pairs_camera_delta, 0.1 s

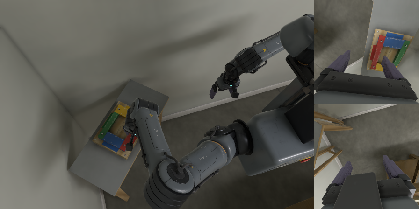R 318 -57 1090, -3 45 89, 96 -24 15, 94. L -83 145 979, -3 45 89, -89 -42 18, 93. Base. Camera 1132, 3 -45 -89

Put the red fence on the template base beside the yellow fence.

R: position x=+0 y=+0 z=+0 | L: position x=+10 y=+11 z=-16
